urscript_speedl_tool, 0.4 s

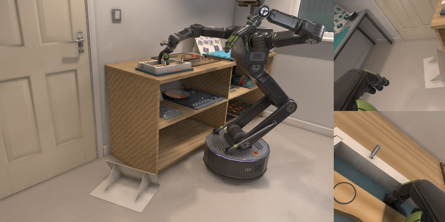R -11 393 1924, 1 100 -1, -63 1 77, 67, tips 15 5 125, 24 87 126, 6 88 126, -9 41 64, -21 38 57. L 384 197 1420, 0 100 0, 99 0 12, 96, tips 15 12 123, 21 -106 124, 4 -106 125, -13 -107 122, -28 -104 102. Base. Camera 1254, 1 37 93, 100 -3 0

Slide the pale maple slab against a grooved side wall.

speedl(in_tool([-0.002, 0.002, -0.015, -0.35, 0.01, -0.10]), a=5) # right
rq_move(85) # right
set_thumb([0.000, 0.000, 0.000]) # right
set_index([0.000, 0.000, 0.000]) # right
set_middle([0.000, -0.002, 0.000]) # right
set_ring([-0.002, -0.001, 0.002]) # right
set_little([-0.002, 0.002, 0.004]) # right
speedl(in_tool([0.000, 0.000, 0.000, 0.00, 0.00, 0.00]), a=5) # left
rq_move(0) # left
set_thumb([0.000, 0.000, 0.000]) # left
set_index([0.000, 0.000, 0.000]) # left
set_middle([0.000, 0.000, 0.000]) # left
set_ring([0.000, 0.000, 0.000]) # left
set_little([0.000, 0.000, 0.000]) # left
set_base([0.000, 0.000, 0.000])
